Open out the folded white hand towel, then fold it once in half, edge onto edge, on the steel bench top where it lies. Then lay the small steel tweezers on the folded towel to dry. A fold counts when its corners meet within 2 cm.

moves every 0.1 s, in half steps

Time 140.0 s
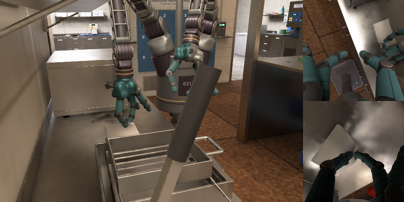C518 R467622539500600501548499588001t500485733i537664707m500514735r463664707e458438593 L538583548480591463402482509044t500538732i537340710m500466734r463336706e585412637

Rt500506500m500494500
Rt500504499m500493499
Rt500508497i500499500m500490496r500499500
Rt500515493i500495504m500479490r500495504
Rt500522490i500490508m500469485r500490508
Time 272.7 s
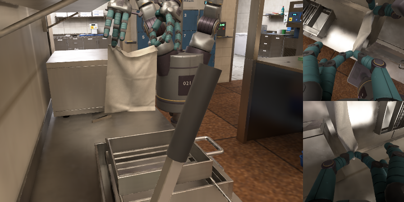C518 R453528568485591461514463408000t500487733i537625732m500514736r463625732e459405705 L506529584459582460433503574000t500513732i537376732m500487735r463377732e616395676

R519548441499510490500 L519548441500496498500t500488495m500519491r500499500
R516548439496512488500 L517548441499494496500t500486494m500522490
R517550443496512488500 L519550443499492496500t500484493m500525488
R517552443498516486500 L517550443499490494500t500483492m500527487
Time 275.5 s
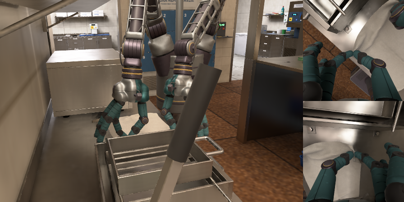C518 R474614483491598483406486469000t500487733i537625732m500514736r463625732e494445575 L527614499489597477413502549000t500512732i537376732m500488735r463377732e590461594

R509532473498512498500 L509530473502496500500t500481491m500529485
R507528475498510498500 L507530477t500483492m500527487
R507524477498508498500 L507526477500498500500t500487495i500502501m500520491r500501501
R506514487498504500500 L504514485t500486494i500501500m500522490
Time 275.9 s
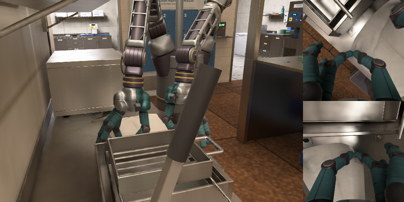C518 R475621477491598485404488476000t500487733i537625732m500514736r463625732e496454570 L528621494490597479412501548000t500513732i537377733m500488735r463377733e589472590

R504502498 Lt500487495m500520491
R502494504496500501500 L501494504t500490496i500501500m500516493
L501494506t500491496i500499500m500515493
Lr500499499
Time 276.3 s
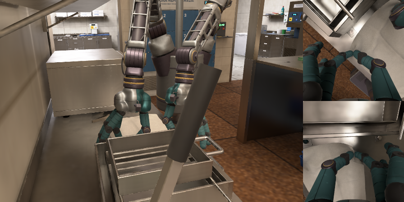C518 R475621477491598483404487476000t500487733i537625732m500514736r463625732e497455569 L528621494490597478412501548000t500513732i537377732m500487735r463377733e589472590

hold
hold
R502496500 L502496500
R500496500 L500496498
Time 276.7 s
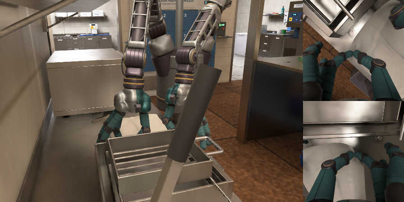C518 R475621477491598483404487476000t500487733i537625732m500514736r463625732e497455569 L528621493490597478412502548000t500513732i537376732m500487735r463377732e589473590

R500496500
hold
hold
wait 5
Rt500519491i500502499m500470485r500502499 Lt500492496i500497499m500513494r500497499
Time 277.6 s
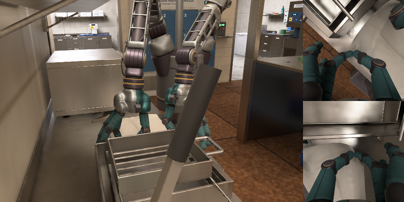C518 R475621476491598483404487476000t500487733i537625732m500514736r463625732e497455569 L528621493490597478412502548000t500513732i537376732m500487735r463376732e589473589

Rt500505495i500515492m500487492r500515492 Lt500503499i500484492m500502497r500484492
Rt500485498i500531481m500509497r500532481 Lt500518500i500473485m500486499r500473485
Rt500476500i500529482m500520499r500529482 Lt500520500i500472483m500478500r500471482
Rt500475501i500521485m500524501r500521485 Lt500522500i500478484m500478501r500475483
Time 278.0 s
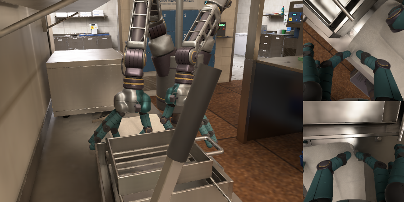C518 R475621476491598483404487476025t500472732i537654715m500525734r463654715e497455569 L528621493490597478412502548027t500528732i537348717m500472735r463348716e589473589

Rt500485501i500513489m500516502r500512490 Lt500513500i500485487m500488500r500484487
Rt500494500i500508493m500505500r500508493 Lm500496500
Rt500499500
hold
hold
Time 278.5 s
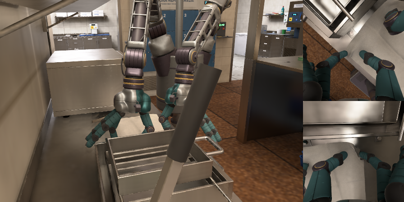C518 R475621476491598483404487476044t500462732i537664706m500535734r463664707e497455569 L528621493490597478412502548044t500537732i537336706m500465735r463336706e589473589

Li500499500
hold
hold
R502494504
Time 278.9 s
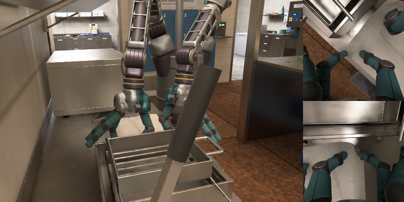C518 R475621476491598483404487476044t500462732i537664706m500535734r463664707e497455569 L528621493490597478412502548044t500537732i537335706m500465735r463336706e589473589

hold
hold
hold
R501472504t500501500 L501472504t500499500m500501500
R499448506t500504499i500498502m500495499r500497502 L501450508t500496499i500502502m500505499r500503503
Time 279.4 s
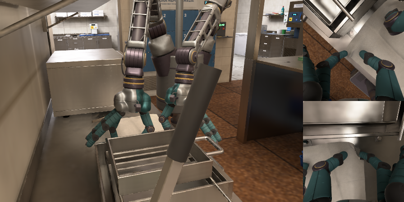C518 R475620477491598483404487476044t500462732i537664706m500535734r463664707e497454570 L528620493490597478412501548044t500537732i537335706m500465735r463336706e589472590

R498430516500496500500t500507498i500492507m500491498r500491508 L496430517500496500500t500498500i500501500m500502500r500500501
R494430531500490502500t500508498i500490508m500488497r500490508 L493430527502490500500t500498499i500501501m500503499r500501501
R489428540501482504500t500499500i500502498m500502501r500503497 L486428536502486500500t500500501i500498498m500499500r500499499e493454521
R488428546501478504500t500497501 L485428542502482500500
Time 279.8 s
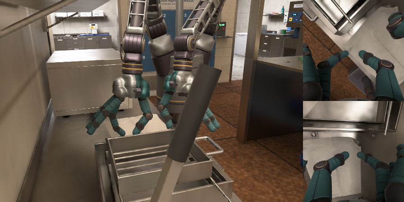C518 R474606482491598482406486469029t500468731i537657713m500526732r463656713e495442578 L526606497490597477409501542039t500535731i537339709m500468734r463337708e589460595

R488430548502478504500 L485432544502482502500i500497497
R491440543502482502500 L487440540502486502500i500497497
R495462525502490502500 L493464525502492500500
Li500496496
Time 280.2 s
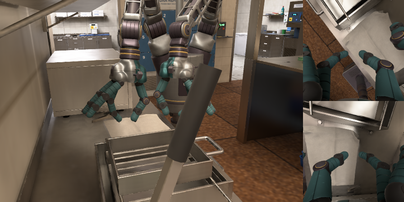C518 R472594490492597479411483457039t500465732i537663707m500532734r463664706e491431587 L523594505492597476405500532040t500535732i537339709m500467734r463336707e586449601

Lt500500499
hold
R502494502502500500500
R503492506
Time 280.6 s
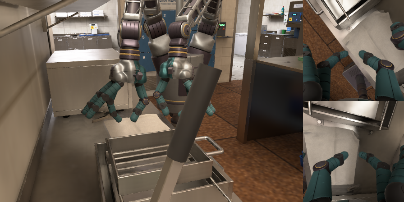C518 R472595489492598481411484457039t500465732i537663707m500532734r463664706e491431586 L523595504492597477405500532040t500535732i537339710m500467734r463336707e586449601

L501492508
hold
hold
L502496502
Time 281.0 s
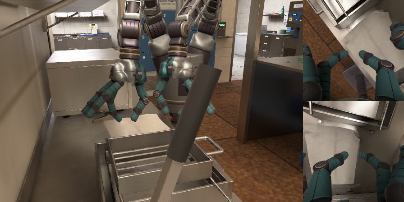C518 R472594489492598481411484457039t500465732i537663707m500532734r463664706e491431587 L523594505492597477405500532040t500535732i537339710m500467734r463336707e586449601

hold
hold
R502508484499510492500 L507510491500508500500t500495500i500497497m500504500
R505520463500520482500 L513524476502518498500t500490500m500510500
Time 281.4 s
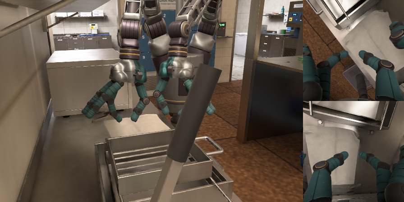C518 R472595488493598481410486459039t500465732i537663707m500532734r463664706e490433585 L523595504492597477406500534039t500535732i537339710m500468734r463336707e587450600

R506532449501524478500 L520538465504524498500t500489500m500511500
R507534445499524476500 L518538463504526498500t500499500m500501500
R506532451497526476500 L518536469504526498500t500493498i500499499m500510497r500505505
R505530459497524476500 L515532476502524498500t500497500i500495496m500503500r500499500
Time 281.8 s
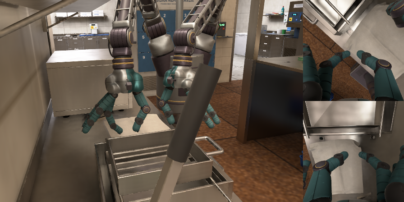C518 R474603477505598483403501477039t500465732i537663707m500533734r463664706e483445578 L527604496491598482414501552023t500527731i537341711m500476734r463336707e591463593

R506536467496516482500 L514536480500520500500t500495499i500497497m500508498r500503502
R505546473495508491500 L514542484500512500500t500501501i500495495m500497502r500498498
R505552479 L511548489500508500500t500499500i500498498m500502500r500499498
R502548488 L509544493498506500500t500494498i500506505m500509497r500499499
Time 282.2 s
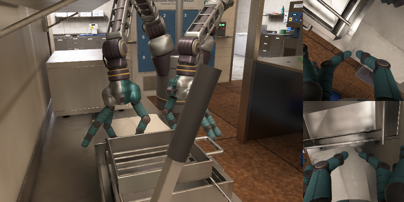C518 R475613470512598482402509484039t500465732i537663707m500533734r463664706e479456572 L529613493490598485421501561016t500524731i537337707m500480734r463341711e592474589

R501528496 L506524499t500500501i500499499m500501500r500495495
Lt500496499i500504503m500505498r500497497
R501494504 Lt500502502i500496496m500494503r500494494
Li500497497
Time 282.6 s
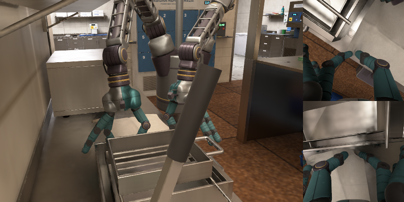C518 R475616469512597481402509484039t500465732i537663707m500533734r463664706e478458571 L530616492489598484422501562008t500521731i537340710m500485732r463344714e592475588

Lt500502501r500493494
hold
L500498502
R500496502 L500500500r500494494
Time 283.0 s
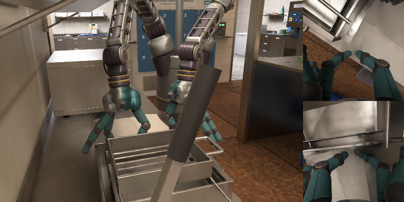C518 R475617469512597481402509484039t500465732i537663707m500533734r463664706e478459571 L530617492489598484422502562014t500523732i537336706m500480735r463340711e592475588

Lr500495495e501526492
R502498502 Lr500495495
L502496502r500494494
hold
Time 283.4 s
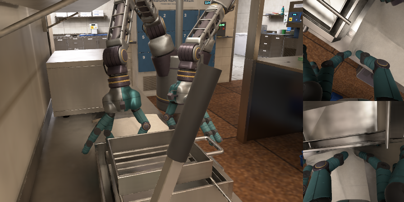C518 R475617469512597481402509484039t500465732i537663707m500533734r463664706e478459570 L530617491490598484422502562014t500523732i537336706m500480735r463341711e593477588

hold
R501504506 L502506502
R503514506 L502516502
R505524507 L502524502
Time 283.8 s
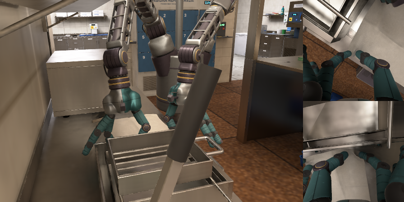C518 R475620469512597481402509484039t500465732i537663707m500533734r463664706e478460570 L530620491490598484422501562014t500523732i537336706m500480735r463341711e593478587

R505522505 L502524502
R503514508 L502514504
L502504504
Lt500501501
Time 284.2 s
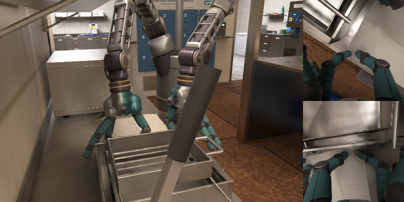C518 R475622470512597480402509484038t500465732i537663707m500532734r463664706e478462569 L530622491489598484422501562013t500522731i537336706m500480735r463341711e592481587

Lt500502501
Rm500502501 Lt500504501m500498500
L504504501500506500500t500505501m500497500
L506504499500510500500m500498500
L506504497498512498500t500508501m500496500
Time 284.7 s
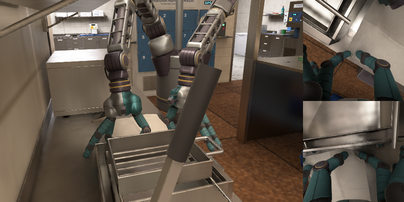C518 R475622470512597480402508484039t500465732i537663707m500532734r463664706e478462569 L530622491488598485424501565018t500524731i537336706m500478735r463341711e593482586

Rm500503501 L504504498498512498500t500506501m500498500
L504504498500512500500t500510501m500495500
L506504497500510500500t500509501m500496500
Rm500503502 L504504499498508500500t500509501
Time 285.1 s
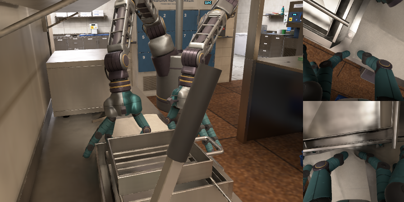C518 R475622470511597480402508484039t500465732i537663707m500532734r463664706e478462569 L531622489487598486430501571028t500530731i537336706m500474735r463341711e595484586

hold
Lt500506502
Lt500503501i500500501m500503499r500495496
L501504506500500498500t500498500i500504504m500507498r500498499
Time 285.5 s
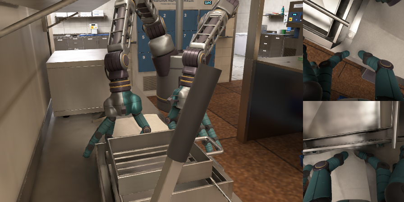C518 R475622470511597480402508484039t500465732i537663707m500532735r463664706e478462569 L531622489486598486431501572031t500532731i537336706m500473734r463340711e595484586

Rm500504501 Lt500496499i500510508m500509497r500506504
Li500510508r500512510
Lt500500502i500496496m500494502r500495495
L502496504t500504502m500489503r500486488
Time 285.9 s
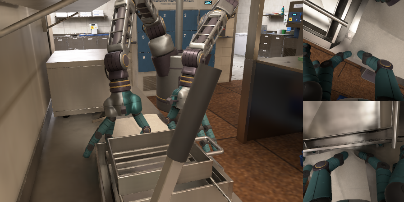C518 R475622470512597480402509484039t500465732i537663707m500532734r463664706e478462569 L530622489487598486431501572021t500529730i537344713m500480732r463348717e595485586

L498472512498502498500t500508502m500487502r500487488
Rm500505502 L487446526500506498500t500508501r500494494
R502500504 L472434552501518496500t500504500r500498498
L462446579503530496500m500499500
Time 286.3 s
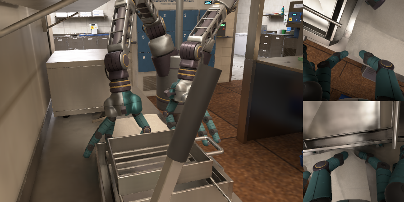C518 R475622470511597481402508484039t500465732i537663707m500532734r463664706e479462569 L528614494487598487435502576041t500536732i537336707m500467734r463336707e595476588

L456460596505536495500t500499500e500462512
L456462598507536493500e498468512
L454466601509536493500
L453472603509536495500
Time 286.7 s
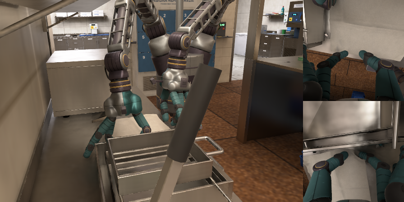C518 R475622470512597481402509484039t500465732i537663707m500533735r463664706e479462569 L518607514488599492457503590040t500536732i537336707m500467734r463336706e595464592

L456482598509538495500
Rm500505502 L461488590507538493500
L464494583505538493500e480502501
L466498579505538493500e480506499
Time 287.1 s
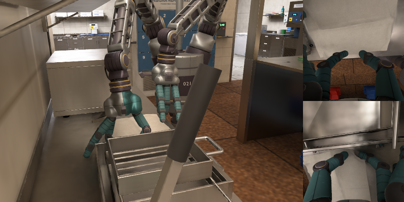C518 R475622470512597481402509484039t500465732i537663707m500532735r463664706e479462569 L510605533491600497484502599040t500536732i537336707m500467734r463336706e592458595

L467504577503538494500e474506499
L469508575503538492500e470508500
L469510574503538492500e469512498
L467510575503536494500
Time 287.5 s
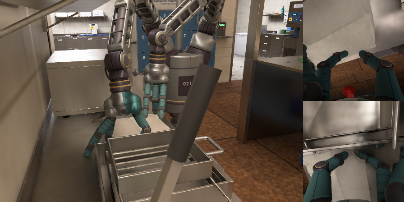C518 R475622470511597481402508484039t500465732i537663707m500532735r463664706e479462569 L503607549496600499512501599040t500536732i537336707m500467734r463336706e587457596

L471510572501534494500
Rm500506502 L474510566501532494500
L483502540501520496500
hold
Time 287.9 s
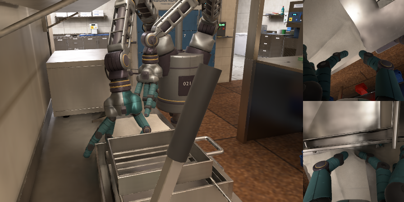C518 R475622470512597480402509484039t500465732i537663707m500533735r463664706e479462569 L498609561500600499534501594040t500536732i537336707m500467734r463336706e580456598

hold
L504498499
L502500502500498502500
L504512498500486502500
